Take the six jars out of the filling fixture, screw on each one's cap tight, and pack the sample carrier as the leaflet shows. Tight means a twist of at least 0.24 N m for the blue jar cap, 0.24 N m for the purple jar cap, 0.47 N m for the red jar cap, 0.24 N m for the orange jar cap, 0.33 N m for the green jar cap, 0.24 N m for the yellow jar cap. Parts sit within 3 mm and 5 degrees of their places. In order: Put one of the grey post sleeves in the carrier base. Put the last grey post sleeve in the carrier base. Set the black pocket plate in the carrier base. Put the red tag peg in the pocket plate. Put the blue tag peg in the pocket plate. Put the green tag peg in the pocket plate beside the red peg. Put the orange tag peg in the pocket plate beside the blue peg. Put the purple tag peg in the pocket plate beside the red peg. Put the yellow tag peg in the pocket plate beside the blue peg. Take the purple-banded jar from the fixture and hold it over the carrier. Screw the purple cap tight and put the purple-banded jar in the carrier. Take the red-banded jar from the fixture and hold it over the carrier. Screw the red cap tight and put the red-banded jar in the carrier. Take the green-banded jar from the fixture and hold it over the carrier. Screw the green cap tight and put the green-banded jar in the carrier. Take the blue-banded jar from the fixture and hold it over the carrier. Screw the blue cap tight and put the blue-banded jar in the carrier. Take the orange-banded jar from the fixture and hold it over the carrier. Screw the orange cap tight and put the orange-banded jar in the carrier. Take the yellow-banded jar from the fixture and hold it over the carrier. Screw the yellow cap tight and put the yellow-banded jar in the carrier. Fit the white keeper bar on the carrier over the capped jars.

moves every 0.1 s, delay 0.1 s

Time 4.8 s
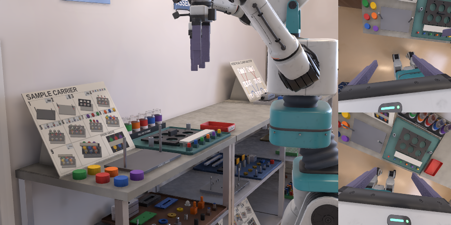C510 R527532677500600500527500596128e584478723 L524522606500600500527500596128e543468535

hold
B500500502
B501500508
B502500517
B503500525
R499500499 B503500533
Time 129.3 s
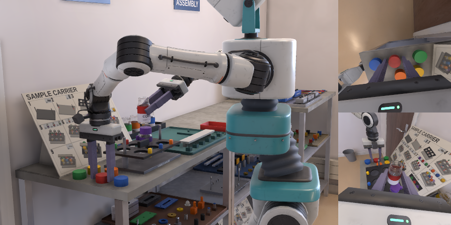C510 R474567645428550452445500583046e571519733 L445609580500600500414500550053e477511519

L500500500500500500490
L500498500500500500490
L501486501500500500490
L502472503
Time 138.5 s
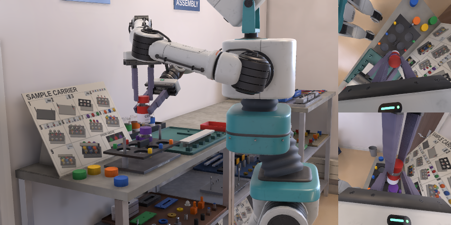C510 R473567645451550428417500556051e569521733 L475557646500600500405500468041e483507573

R507495507500498500500
R511491514 L500500500500495500500
R511490522500501500500 L499500499500481500500
R508494526500506499500 L497499497500466500500
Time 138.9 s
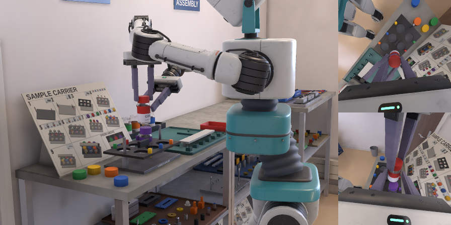C510 R477564649452550428416500555051e573522733 L475557646500600500408500461041e483507573

R500502528500514499500 L496499495500455500500
R493509528500520500500 L496500495500449500500e499495494
R491512527500522500500 L497500495500449500500
R491513526500522500500 L497499495500451501500
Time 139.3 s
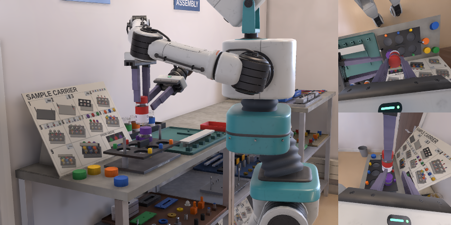C510 R476566661437550440431500572051e584523734 L473557644500600500453500412041e482506571

R492512524500520500500 L496500495500454500500
R493511522500518500500 L495500495500458500500e499496496
R493511523500518500500 L496500495499458500500e500495495
R492512525500520500500 L497500495500455500500e499496495
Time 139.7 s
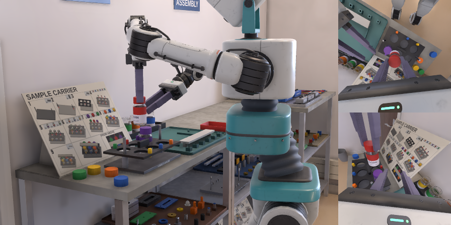C510 R473571671423550461455500589051e589524734 L471557642500600500519500402041e482505569

R492512528500521500500 L496502495500453500500e499497495
R492513529500523500500 L496503496500450500500e499497495
R492513531500524500500e487509500 L497504496500447500500e499497496
R492513531500524501500 L497507496500445500500e498500495
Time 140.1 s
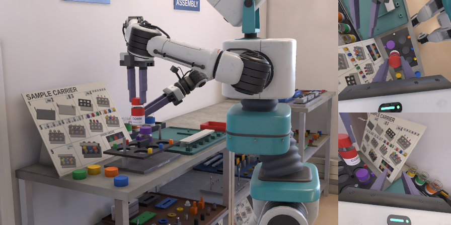C510 R469578685414551491490500599051e586527734 L470559639500600500585500448041e481503566

R493514532500524500500 L497507496500445500500e499498496
R494513531500524500500 L498507497500445500500e500496497
R495514530501525500500 L498505498500445500500
R495514530501525501500 L498505498500445500500
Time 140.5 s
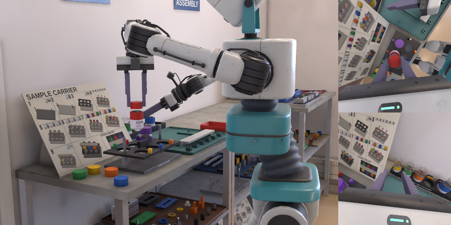C510 R466584699416550522526500597051e576531733 L469562638500600500596500528041e481502564

R493514528500523500500 L498505498500446500500
R491514525500517500500 L498506497500446500500e500496497
R489514520500511500500 L498506497500445500500e501494496
R488512515 L498505498500445500500e501495496
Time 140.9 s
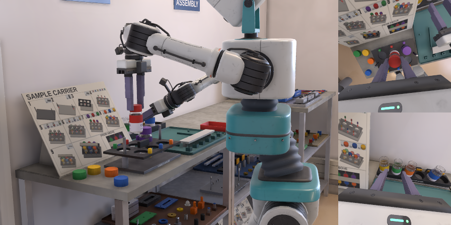C510 R463589709424550542549500587051e566535732 L468564637500600500554501584041e481502564

R489509509 L498506498500445500500e501496497
R494505504 L499506498500446500500e501495497
L499507498500452500500e501496497
L499513498500470500500
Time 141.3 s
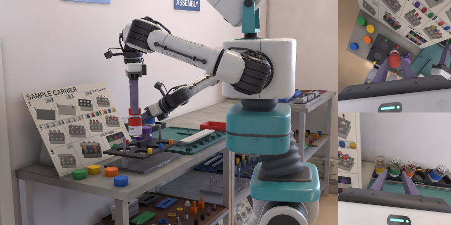C510 R459592712425550544551500586051e563536730 L467567636500600500468500595041e481499563

R500500500 L499519499500487500500
L499515499500496500500
L500507500
hold
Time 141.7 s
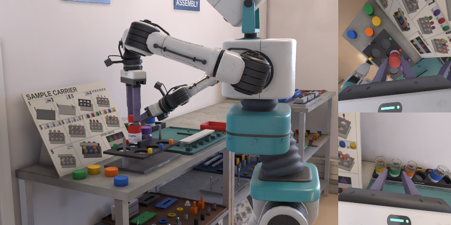C510 R459592712425550544551500586051e563536731 L467573636500600500457500590041e480502562

L500500500500500500500
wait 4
L500500500
L500501500
L500503500
L500505500
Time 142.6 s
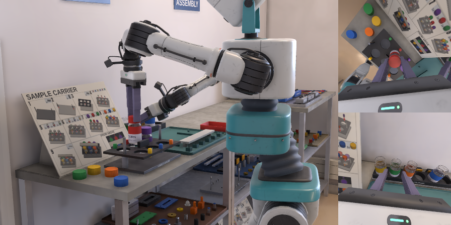C510 R459592712425550544551500586051e563536731 L467574636500600500457500590041e480502562

L500506500
L500506500
L500505500
L500504500
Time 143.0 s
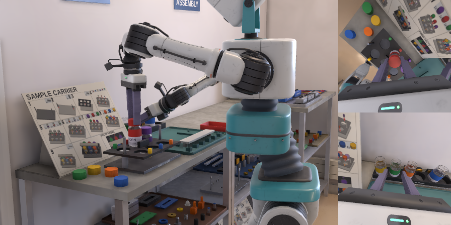C510 R459592712425550544551500586051e563536731 L467576636500600500457500590041e480503562

hold
hold
hold
R494504505 L500510500
R488509509 L500519500
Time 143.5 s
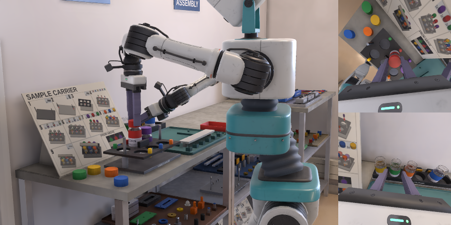C510 R459592712425550544551500586051e563536731 L467577636500600500457500590041e480504562

R485511509 L500519500
R486509508 L500513500
R487508508 L501510500
R488507507 L500509500
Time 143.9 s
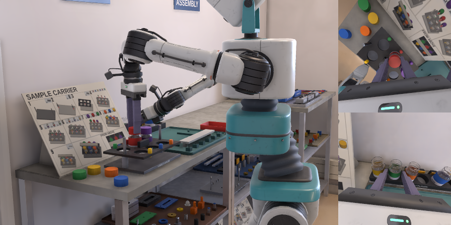C510 R453597716425550544551500586051e559538729 L467585636500600500457500590041e478508562

R493505505 L500506500
hold
hold
hold
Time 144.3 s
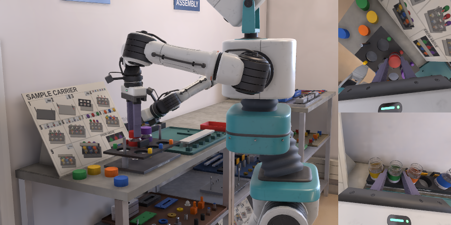C510 R450599718425550544551500586051e558539729 L467587636500600500457500590041e478509562

R500500500500500500460 L500500500500499500511
R500500500500500500460
R500500500500500500460
hold
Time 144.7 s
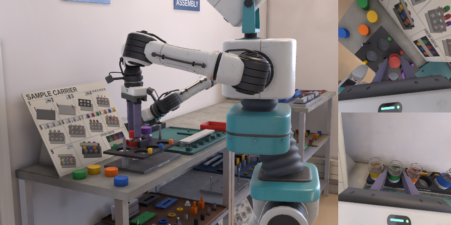C510 R450599718425550544551500586051e559539729 L467587636500600500456500590041e478509562

R500500500500501499460
R500500500500501499490
R500497500500500500490 L500498500
R500486500500500500490e502491502 L499489500e502492499
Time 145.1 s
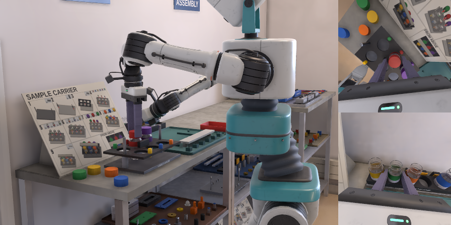C510 R450599718426550544551500586046e558539729 L467587636500600500456500590052e478509562

R502473498e504486503 L497479497e503486496
R512468492e511487506 L488478486500496500500
R523471485500499500500e514490505 L478484475500492500500
R527475475501495501500e518490506 L472491469500490500500
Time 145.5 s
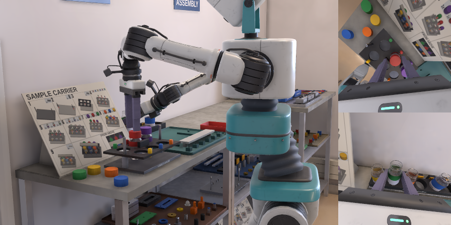C510 R454588715426551544551500586046e562533731 L463579632500600500453500588052e478504557

R526480466501491500500 L471497468500489500500
R519480458500484500500 L470504468500489500500
R510478452500478500500 L470509467500489500500
R507477450500475500500 L471514468500489500500
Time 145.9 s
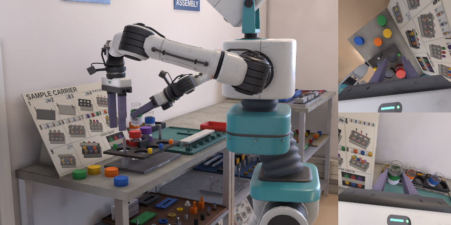C510 R463580702420550533538500592046e569531732 L452578620500600500441500581052e477504549

R507478449500475500500 L472517469499489500500
R507480448500475500500 L473519470499489501500e498507485
R508484448500475500500 L473519470500489501500e498507485
R509489449499475500500 L472518470500489500500e498511487
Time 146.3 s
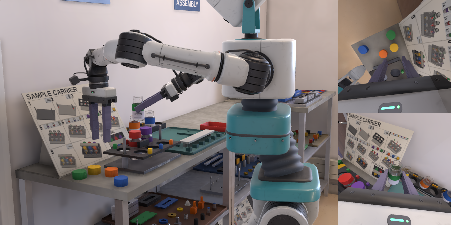C510 R466570680414551502502499600046e575528734 L440586606500600500428500570052e475509540

R510494449499475500500 L473518470500490500500e498512488
R510497450500475500500 L476519474500491501500e498511491
R510499452500476500500 L481519479500492501500
R509500461499480500500 L489520488
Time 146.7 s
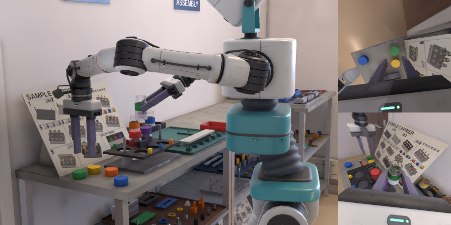C510 R471567658419551470465500594046e575525734 L428594593500600500418500558052e474513535

R507500471499485500500e491493498 L495519496
R503499485500492501500 L499512500
hold
R501500500
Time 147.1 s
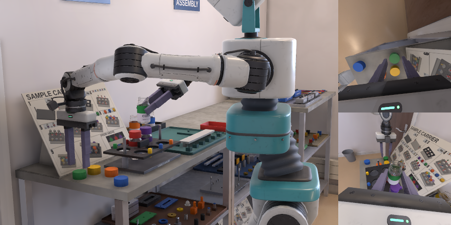C510 R473567645428550453445500584046e571523733 L425601590500600500416500555052e474517535

R501500500
hold
hold
L500508500
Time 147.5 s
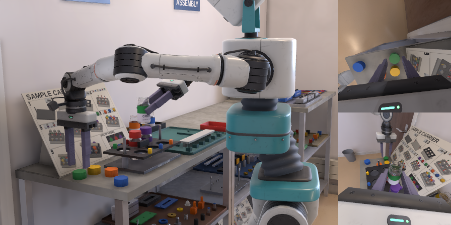C510 R474567645428550453445500584046e572523733 L425601590500600500416500555052e474517535

L500516500
L500519500
L500517500
L500511500
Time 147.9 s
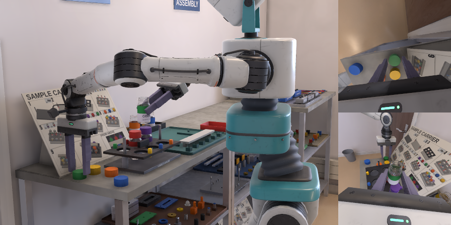C510 R474567645428550453445500584046e571523733 L425608590500600500416500555052e473521536

hold
L500500500
hold
L500499500500500500460
L500500500500500500460
L500500500500500500460
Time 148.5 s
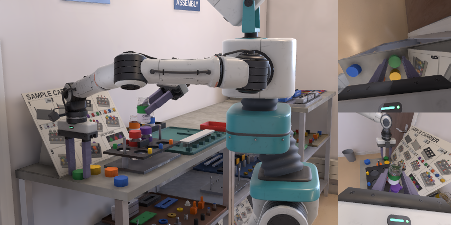C510 R474567645427550453445500584046e571523733 L425609590500600500416500555052e473522536

hold
L500500500500500500460
L500500500500500500490
L500497500500500500490
L501486501500500500490
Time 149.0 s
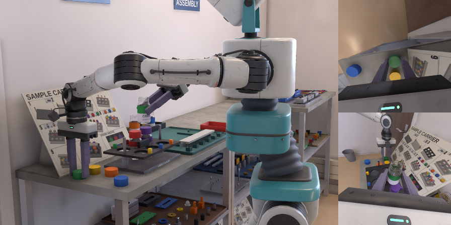C510 R474567645427550453445500584046e572523733 L425609590500600500416500555041e473522536

L503473503500499500500
L510464511500497499500e502479502
L518462520500494499500e503474507
L523463526499493500500e503477510
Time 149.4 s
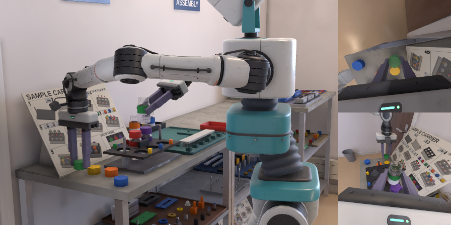C510 R473567645428550453445500584046e572523733 L427599592500600500415500553041e474516535

L526465528500492500500e503480511
L526466529500492500500e504480514
L526466529500492499500e505481516
L526466530500492499500e506481518
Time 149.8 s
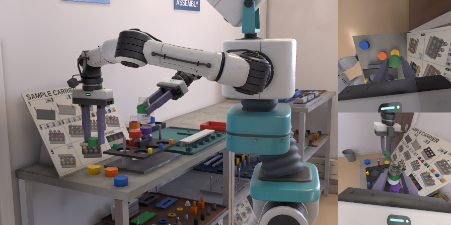C510 R474567645427550453445500584046e572523733 L438583604499600500409499542041e476506540

R500500500 L526467529500492500500
L526466529500493500500
L526466529500493499500
L525466529500492499500
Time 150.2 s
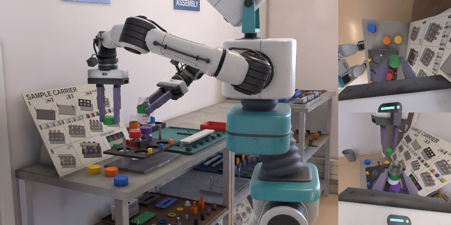C510 R473567645427550453445500584046e571523733 L449569617500600500405500532041e478498548

L526467529500492500500
L527469530500492500500e515482526
L528472532500492500500e517483528
L530480535500492500500
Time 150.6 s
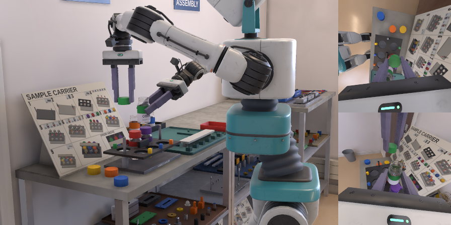C510 R473567645427550453445500584046e571523733 L462553632500600499402500518041e486489562

L531489535501493500500
L525501527501494500500
L516509518501496500500
L507509509
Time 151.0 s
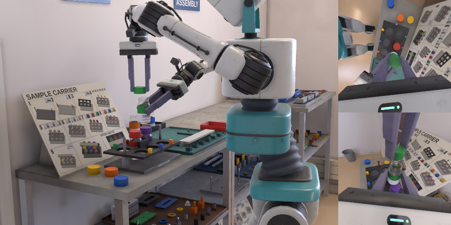C510 R474567645427550453445500584046e571523733 L473549644500600500400500509041e490488571

L502505503500500500500
L500502500
hold
hold
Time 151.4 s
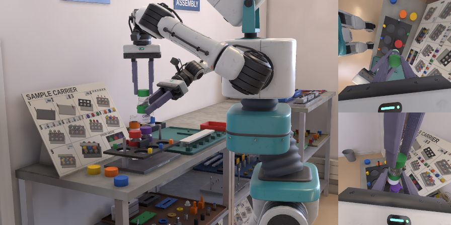C510 R473567645428550453445500584046e571523733 L475552646500600500400500508041e490489573

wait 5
L500501500
L500502500
L500504499
L500506499
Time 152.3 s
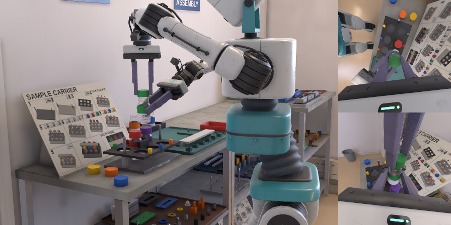C510 R473567645427550453445500584046e571523733 L475552646500600500400500508041e490490573

L500506500
L500506500
L500506500
L500506500
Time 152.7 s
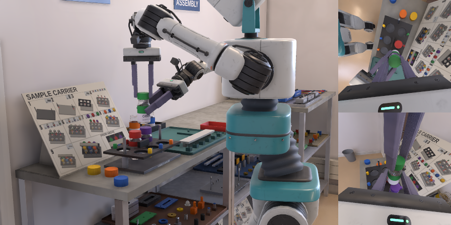C510 R473567645427550453445500584046e571523733 L475555646500600500400500508041e489490572

L500505500
L500504500
L500503500
hold
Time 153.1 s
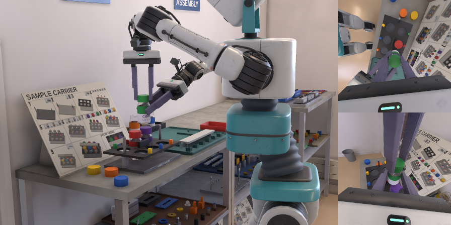C510 R473567645428550453445500584046e571523733 L475557646500600500400500508041e489491572

hold
R500498499500498500500 L500502500500522500500e500501500
R500498499500496500500 L500502500500544500500
R500498500500495500500 L500502500500552500500
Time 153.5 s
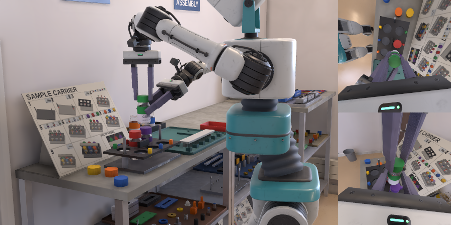C510 R473567645429551451444500583046e571523733 L475557646500600500404500529041e488491572

R500499500500496501500 L500502500500553500500
R500499500500496501500 L501502500499553500500e498506501
R501499500500496500500 L501502500499553500500
R501499500500496500500 L501501500500553500500
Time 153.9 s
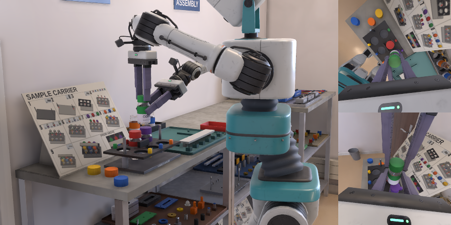C510 R474567645432550446438500578046e572521733 L475557646500600500462500592041e487495572

R500499500500496500500 L500502500500553500500
R500499500500496500500 L500502500499553500500e499506502
R500499500500496500500 L500502500499553500500
R500499500500496500500e498494499 L500501500499553500500
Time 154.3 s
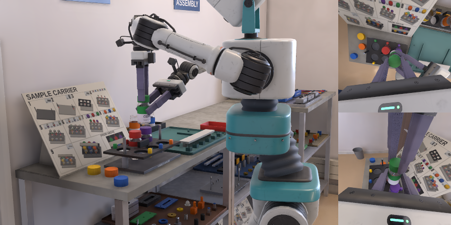C510 R474567645435550442434500575046e572520733 L475557646500600500529500596041e485498572

R500499500500496500500 L500501499499553500500
R500500500500496500500 L500502499499553500500
R501500500500496500500 L501502499499553500500e499506501
R500500500501497500500 L500501500499553500500
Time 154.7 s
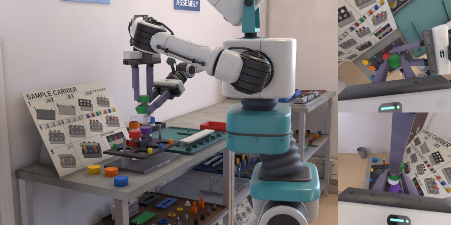C510 R474567645440550438429500570046e572519733 L475557646500600500592500538041e484501572

R500499500501497500500 L500501500500553500500e499504501
R501500500500496500500 L501501499500553500500
R500499500500495500500 L500501500499553500500
R500500501500496500500 L500501500499553500500e500504502
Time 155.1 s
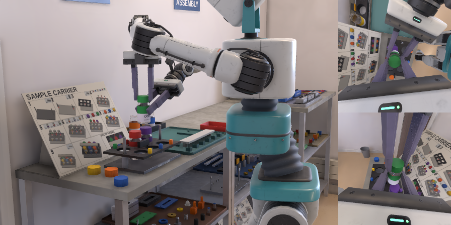C510 R474567645443550435425500566046e571520733 L475557646500600500592500461041e484503573

R500500500500496500500 L500501500500552500500
R501500500501496500500 L500501499500552500500
R501499500500496500500 L500500499500553500500e499504500
R500500500500496500500 L500500500500553500500
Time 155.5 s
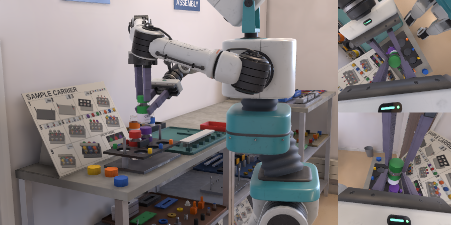C510 R474567645447550432421500562046e571522733 L475557646500600500546500411041e483505573

R500500500500496500500 L500500500499552501500
R501500500500496500500 L500501500500552500500e500501501
R501500500500496500500 L500500500500552500500
R500499500500496500500 L500500500500552500500
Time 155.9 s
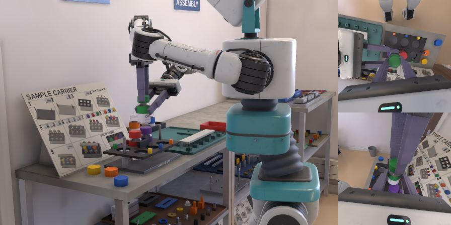C510 R474567645452550428417500556046e570524733 L475557646500600500460500408041e483506573

R500500500500497500500 L500500500500551500500
R500500500500498500500 L500500500500545500500e500501500
L500500500500538500500
L500500500500530500500
